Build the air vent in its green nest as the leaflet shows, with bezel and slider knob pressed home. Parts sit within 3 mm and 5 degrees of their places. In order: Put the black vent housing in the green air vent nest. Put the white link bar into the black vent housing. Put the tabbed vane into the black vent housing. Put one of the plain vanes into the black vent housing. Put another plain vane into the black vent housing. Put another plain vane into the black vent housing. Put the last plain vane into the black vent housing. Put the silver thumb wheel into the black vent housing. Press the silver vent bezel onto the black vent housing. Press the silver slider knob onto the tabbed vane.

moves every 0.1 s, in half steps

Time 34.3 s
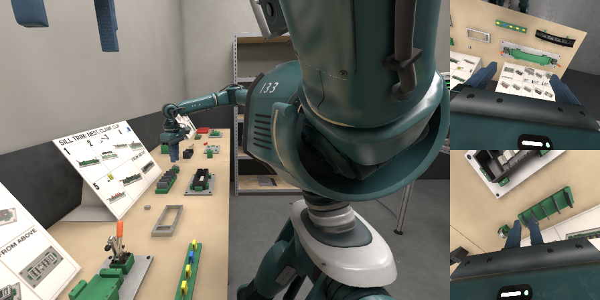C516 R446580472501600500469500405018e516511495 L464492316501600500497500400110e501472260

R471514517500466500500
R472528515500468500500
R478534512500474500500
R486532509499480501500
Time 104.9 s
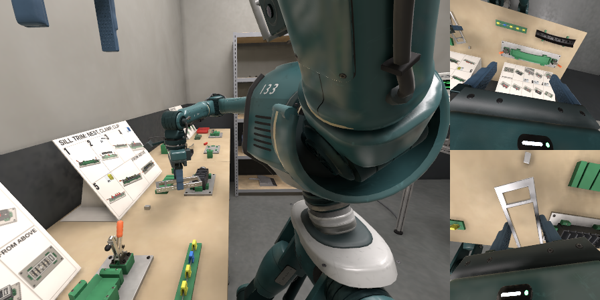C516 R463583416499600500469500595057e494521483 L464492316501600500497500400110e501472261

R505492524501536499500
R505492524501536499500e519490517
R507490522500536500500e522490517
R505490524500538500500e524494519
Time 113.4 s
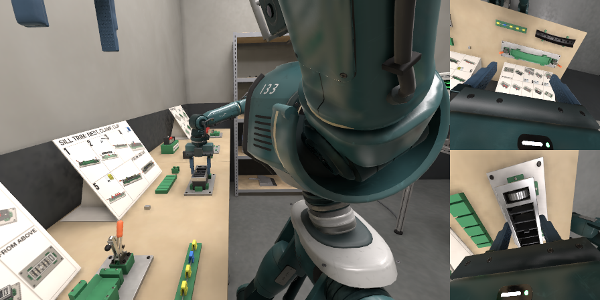C516 R477591459499600499600501498057e538520501 L464492316501600500497500400110e501472261

hold
R500500500500500500500
hold
R499500501503500500500
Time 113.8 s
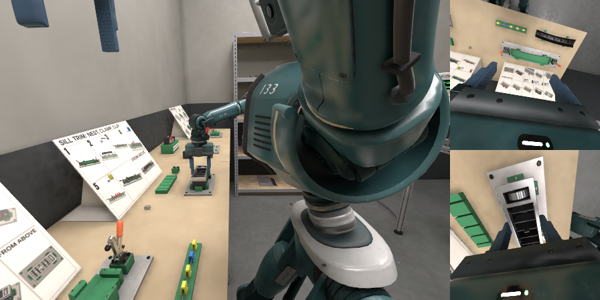C516 R477591459499600498600501498057e538520501 L464492316501600500497500400110e501472260

hold
hold
hold
hold
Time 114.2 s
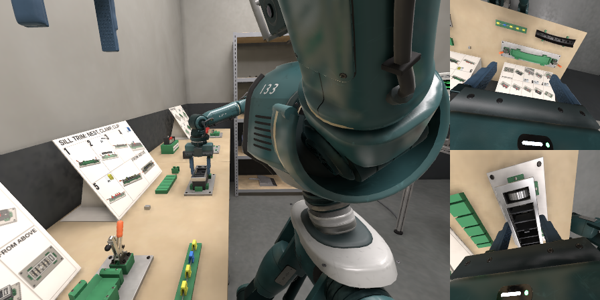C516 R476591459500600499600500498057e537520501 L464492316501600500497500400110e501472261

R501502501
R501504501
hold
R500506500
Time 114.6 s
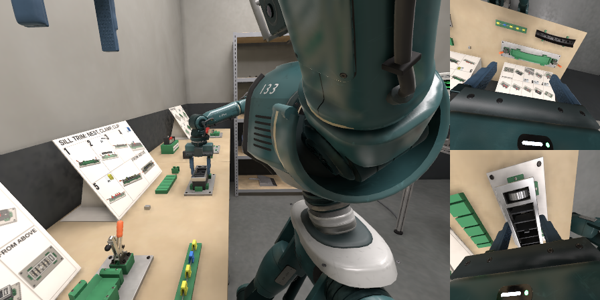C516 R477591459500600499600500498057e538520501 L464492316501600500497500400110e501472261

hold
hold
hold
hold
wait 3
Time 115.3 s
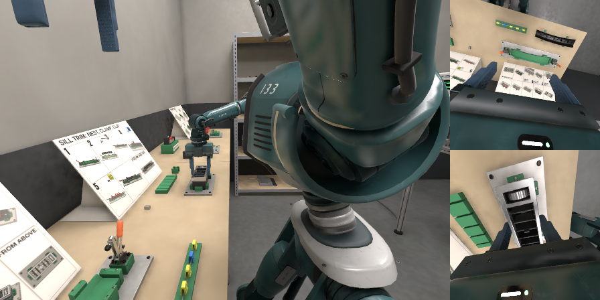C516 R477591459500600498600500498057e538520501 L464492316501600500497500400110e501472260

R500500500500500500500
R501500501501500501500
R501502501503500503500
hold
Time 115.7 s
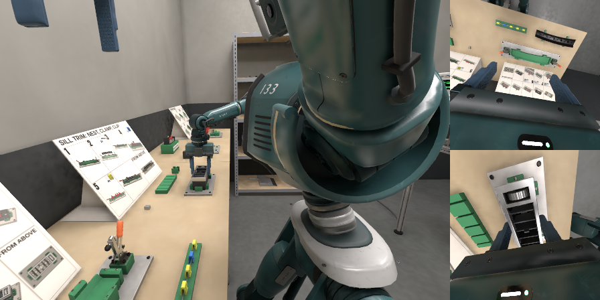C516 R477591459499600499600501497057e538520501 L464492316501600500497500400110e501472261

R501504501
R501506501
hold
R500500500500500500500
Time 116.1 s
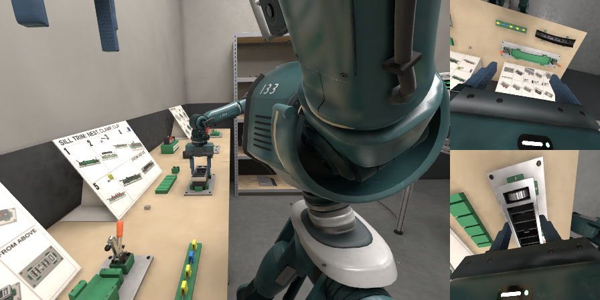C516 R477591459499600498600501497057e538520501 L464492316501600500497500400110e501472261

hold
R500500500503500500500
hold
R500500500
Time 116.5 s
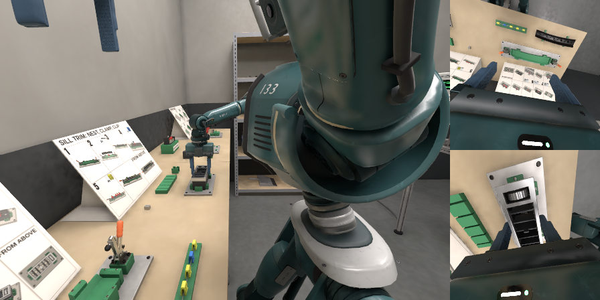C516 R477591459499600499600501497057e538520501 L464492316501600500497500400110e501472261

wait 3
R500502500
R500504500
R500504500
R500504500
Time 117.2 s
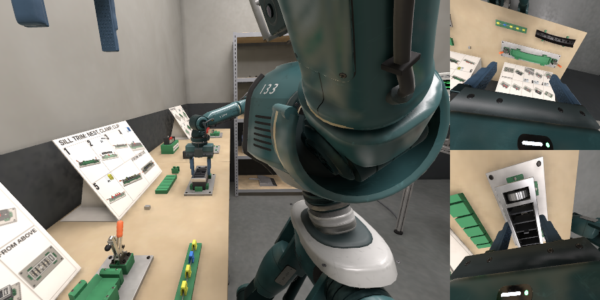C516 R477591459499600499600501497057e538520501 L464492316501600500497500400110e501472261

R500504500
R500504500
R500504500
R500504500
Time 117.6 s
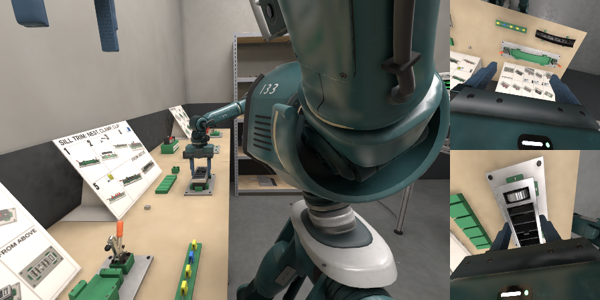C516 R477592459499600500600501497057e538520501 L464492316501600500497500400110e501472261

R500504500
R500504500
hold
hold
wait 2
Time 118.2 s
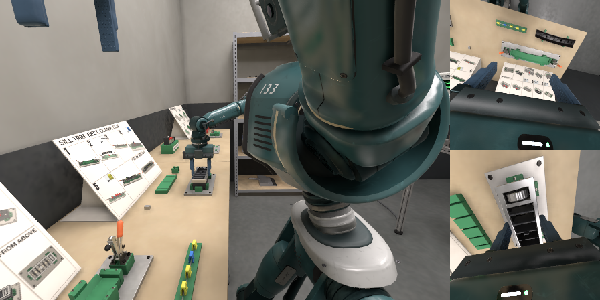C516 R477592459499600500600501497057e537520501 L464492316501600500497500400110e501472260

hold
R500504500
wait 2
R500506500
R500510500
R499516499499500499500
R500518500
R500518500
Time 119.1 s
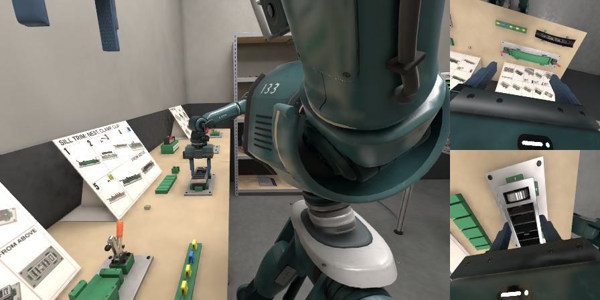C516 R477593459500600500600500497057e537521501 L464492315500600501497501400110e501472260

R500520500
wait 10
R499510501
R500516500
hold
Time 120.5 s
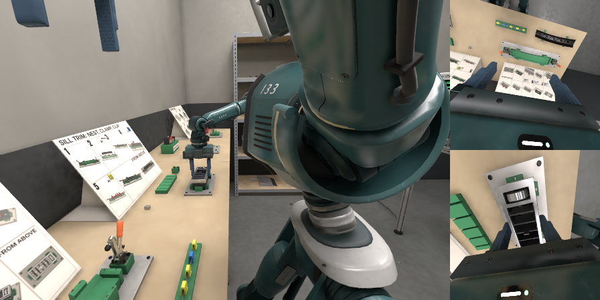C516 R477593459500600500600500497057e537521501 L464492315500600501497501400110e501472261

hold
R500514500
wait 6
R500512500
R500508500
R500504500
R500502500
R500498500
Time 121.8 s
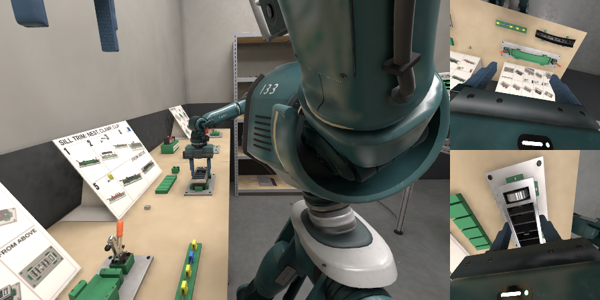C516 R477593459500600500600500497057e537521501 L464492316501600500497500400110e501472261

R500496500
hold
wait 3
R500498500
hold
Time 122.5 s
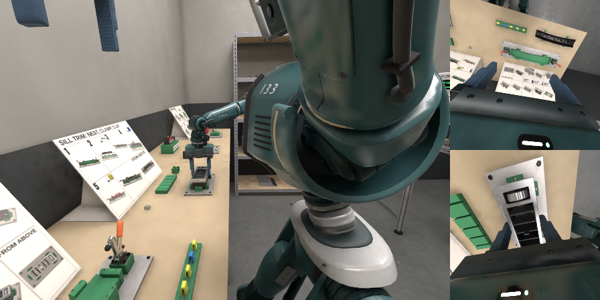C516 R477592459500600499600500497057e537520501 L464492316501600500497500400110e501472261

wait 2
R500502500
hold
R500502500
R500502500
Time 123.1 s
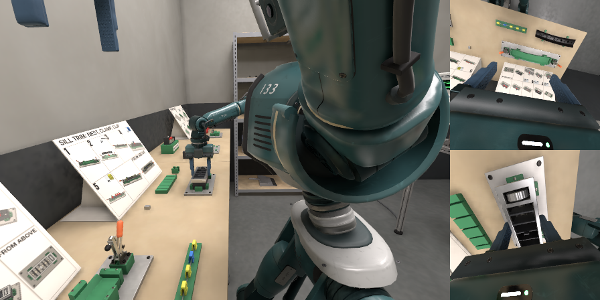C516 R477592459500600499600500497057e537520501 L464492316501600500497500400110e501472261

R500504500
hold
hold
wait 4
R500504500499500501515
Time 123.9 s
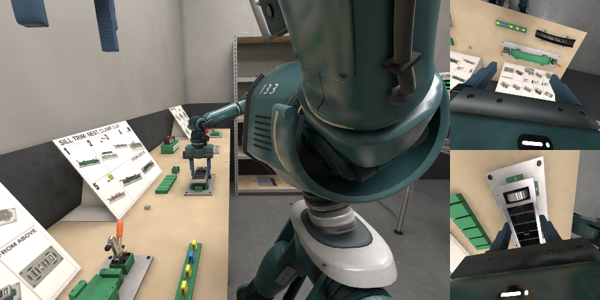C516 R477593459500600499600500497057e537521501 L464492316501600500497500400110e501472261

hold
hold
R500500500
hold
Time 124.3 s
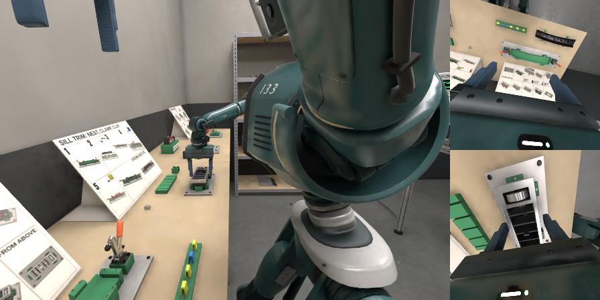C516 R477593459499600499600501497072e537521501 L464492316501600500497500400110e501472261

hold
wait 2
R500492500
R500484500
R500476500
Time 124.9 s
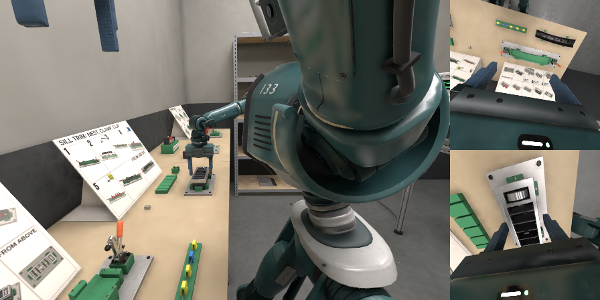C516 R477591459499600499600501497072e538520501 L464492316501600500497500400110e501472261

R500472500
R500474500
R499480499500500500497
R493482493500494500500
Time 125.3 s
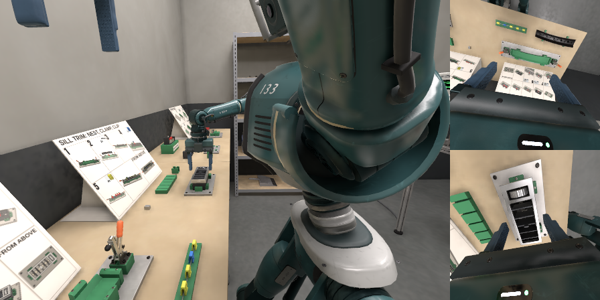C516 R477586459499600499600501497071e539520501 L464492316501600500497500400110e501472261

R488482486501484499494
R480478477501476499500
R474476469501470499496
R471488466501466499500
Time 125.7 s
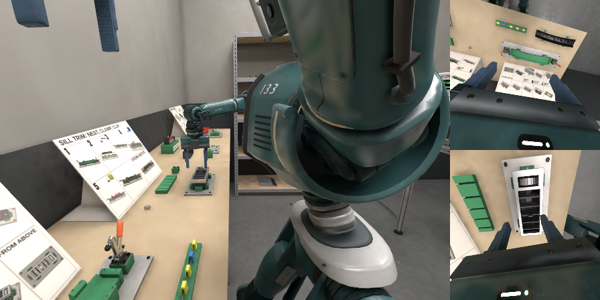C516 R473581454500600500599500514061e532520500 L464492316501600500497500400110e501472261

R467502465500466500497
R466508463500468500500
R466508463500466500497
R467508465499466501500
